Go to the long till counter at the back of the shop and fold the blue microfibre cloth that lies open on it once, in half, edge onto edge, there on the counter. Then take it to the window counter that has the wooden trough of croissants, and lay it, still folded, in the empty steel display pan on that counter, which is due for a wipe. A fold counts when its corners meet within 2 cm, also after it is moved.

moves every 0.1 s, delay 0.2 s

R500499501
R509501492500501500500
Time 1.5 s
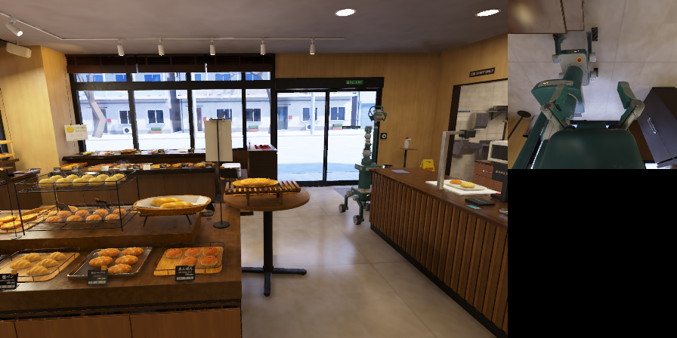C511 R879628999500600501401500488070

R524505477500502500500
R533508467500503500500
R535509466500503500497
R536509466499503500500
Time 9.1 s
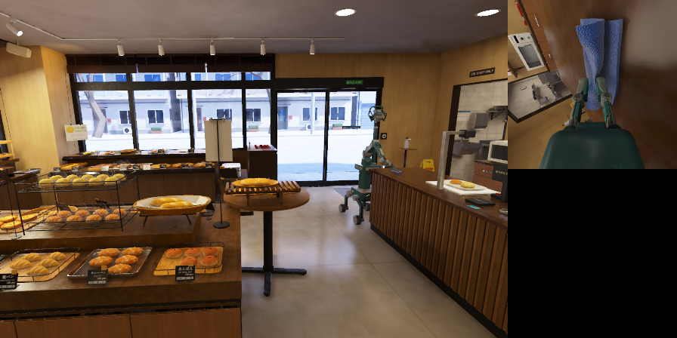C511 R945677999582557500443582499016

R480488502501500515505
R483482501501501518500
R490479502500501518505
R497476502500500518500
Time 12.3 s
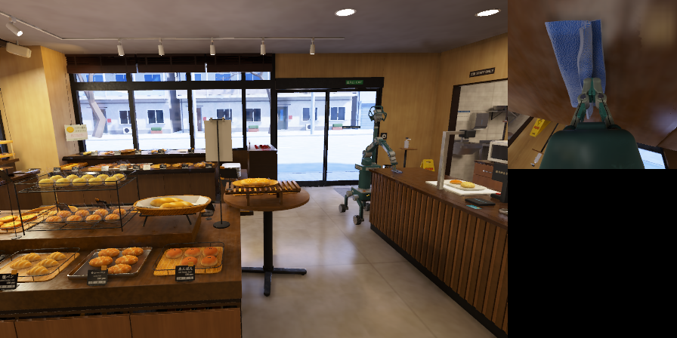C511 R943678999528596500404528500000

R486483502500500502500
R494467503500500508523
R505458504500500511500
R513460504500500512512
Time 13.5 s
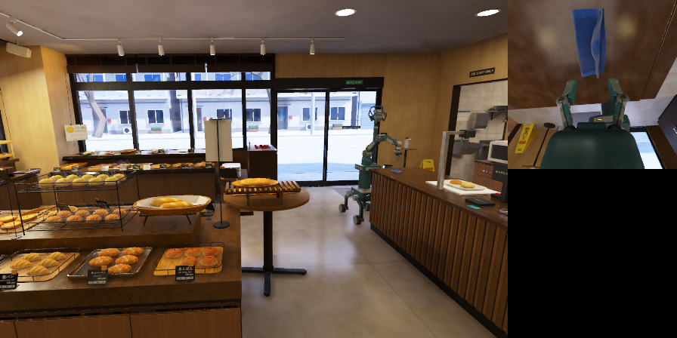C511 R950648999500600500400500500045

R496515498
R493532495
R493537495
R495533496
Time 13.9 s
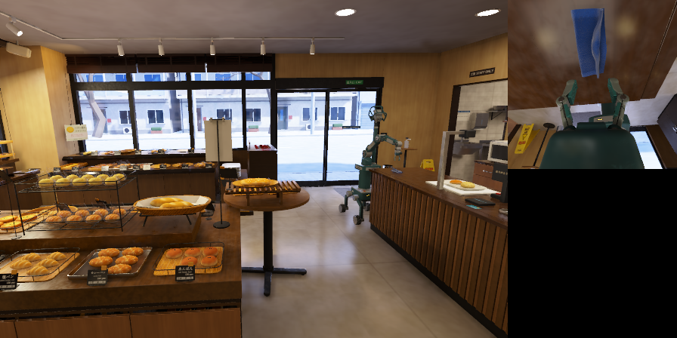C511 R950651999500600500400500500045

R496530497
R497528499
R497524500
R498521500
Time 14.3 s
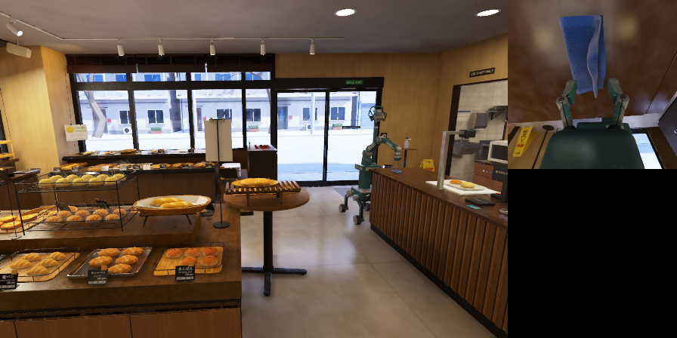C511 R948667999500600500400500500045

R498519500
R499516500
R499508500
hold
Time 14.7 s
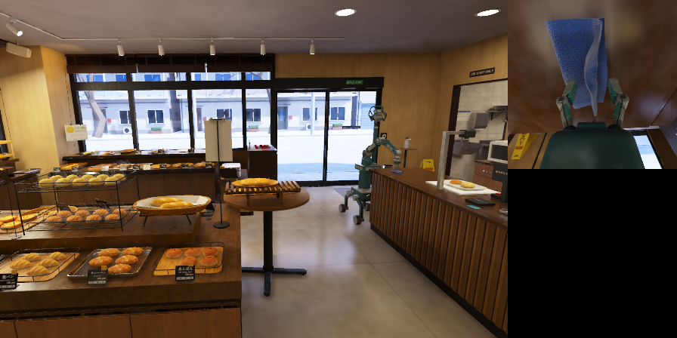C511 R947678999500600500400500500045

hold
R497501501
R494504501
R490503501
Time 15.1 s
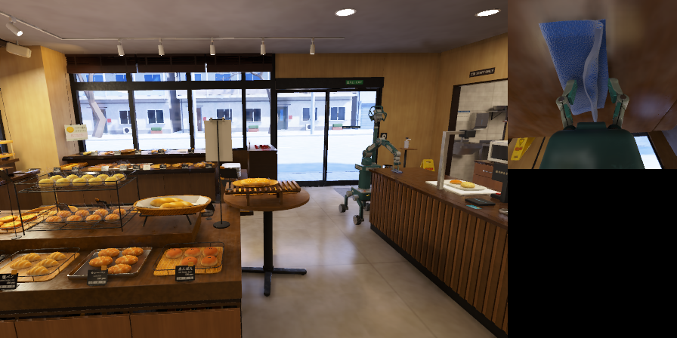C511 R947680999500600500400500500045

R486500501
R483499501
R482499501
R481498501
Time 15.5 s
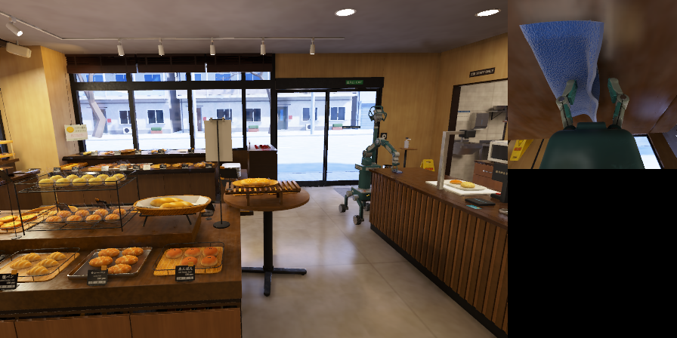C511 R943681999500600500400500500045

R480497502
R480497502
R481494501
R489477501
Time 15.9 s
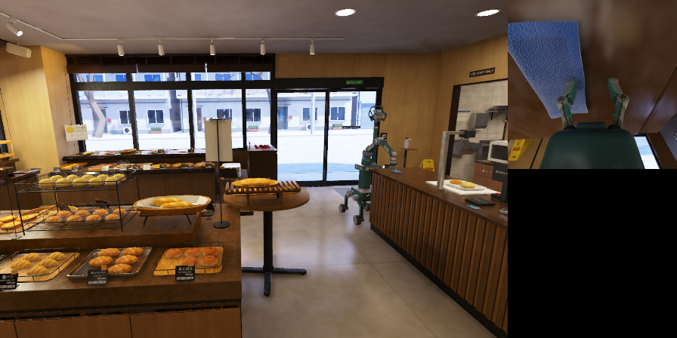C511 R935681999500600500400500500045

R498460503
R509456504
R517462504
R521467504
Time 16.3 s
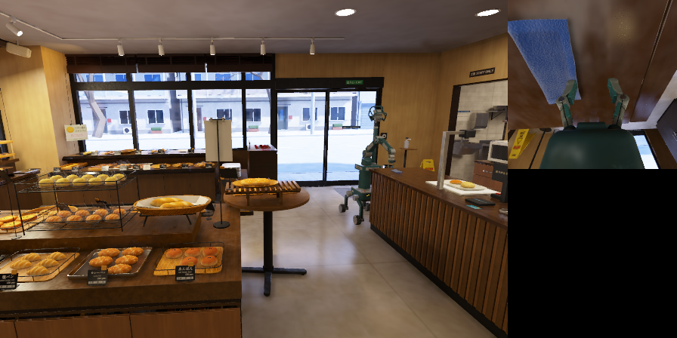C511 R932670999500600500400500500045

R522471504
R521476503
R520479503
R516483503
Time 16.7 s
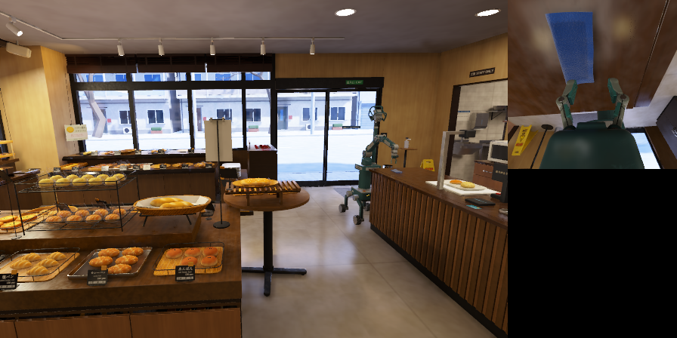C511 R941657999500600500400500500045

R514485503
R512487502
R509490502
R505494502
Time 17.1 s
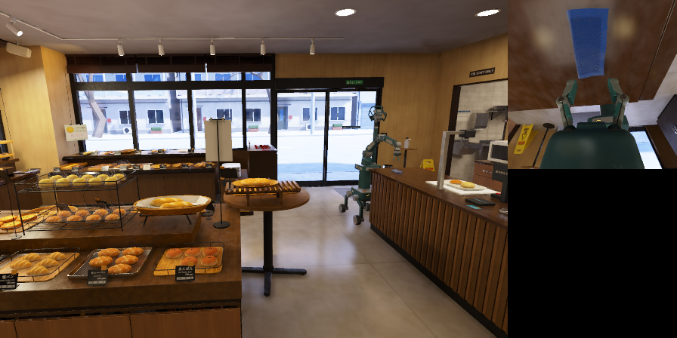C511 R949649999500600500400500500045

hold
hold
hold
R489515491500500496500
R481532481500500492500
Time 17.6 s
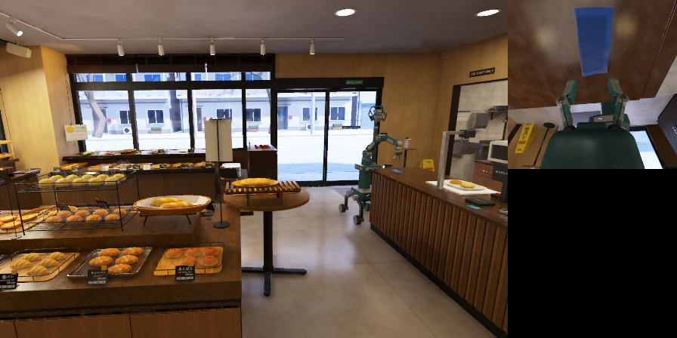C511 R951648999500600500400500500045

R479541479500500491500
R482541482499500490500
R487544487499500490500
R491544492499500491500
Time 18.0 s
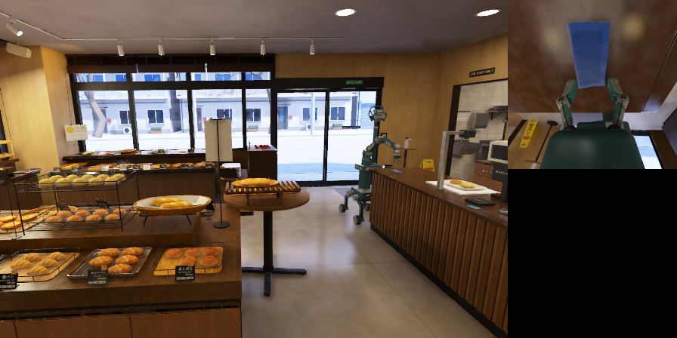C511 R944662999510599500401510500045

R496534497
R500520500
R503510501
R503506501
